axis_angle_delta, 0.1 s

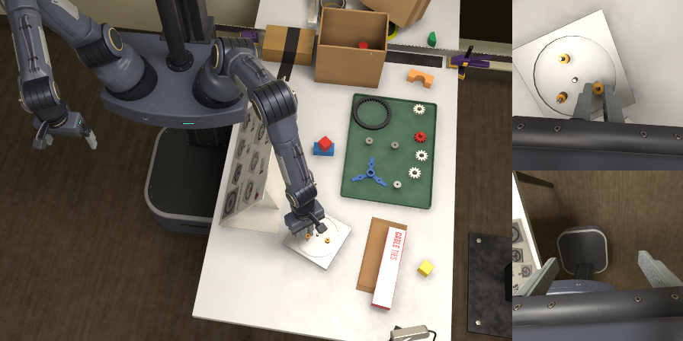R 409 -177 439, 0 0 -100, 0 -100 0, 110. L 454 460 64, 17 12 -98, 59 -81 0, 14. Base. Camera 1100 454 1792, -44 -9 -90, -13 99 -4

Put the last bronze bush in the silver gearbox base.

right position: 0.0 0.0 0.0; rotation: 0.43 -0.90 -0.01 0.1
left position: -0.1 0.0 -0.4; gripper: 0.0
base: 0.0 0.0 0.0
